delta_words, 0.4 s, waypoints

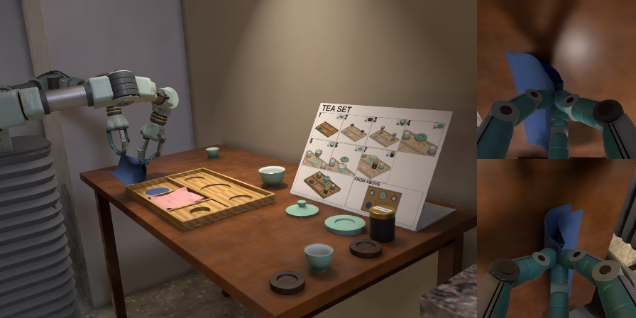R -373 363 1531, -43 90 -4, -90 -43 -2, 0, tips 0 -8 148, 6 5 148, -4 6 149. L -502 362 1713, 11 98 -17, 44 11 89, 0, tips 0 6 147, 7 -7 148, -7 0 148. Base. Camera 442, -2 24 97, 100 7 0

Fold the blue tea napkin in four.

R right 18 down 24 away 12 tipaway 0t500511494i488491492m513489491 L right 17 down 25 away 12 tipaway 0t500491495i487510492m514504492 B500500500
